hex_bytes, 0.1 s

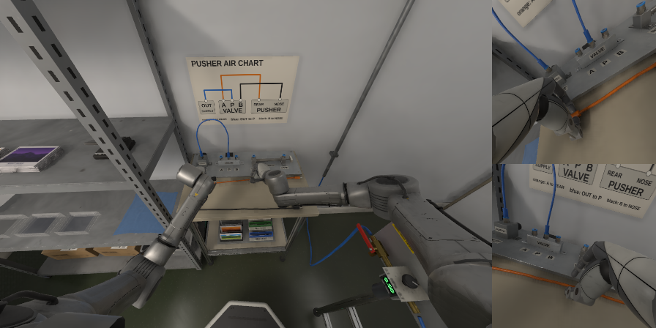R 32 640 558, -38 90 24, 5 -24 97, 12, tips 15 31 134, 16 70 135, 7 47 80, -11 44 72. L -213 664 533, 0 100 4, 13 4 -99, 1, tips 18 -39 122, 19 -63 123, 7 -48 70, -11 -46 62. Base. Head 3 44. Camera 668, 0 70 72, 100 0 0

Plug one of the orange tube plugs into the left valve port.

800800800800800800E2F8008008008008008008008008008008008008007FF7E3800800800FFF800800800800800800800800800800800800800800800800800
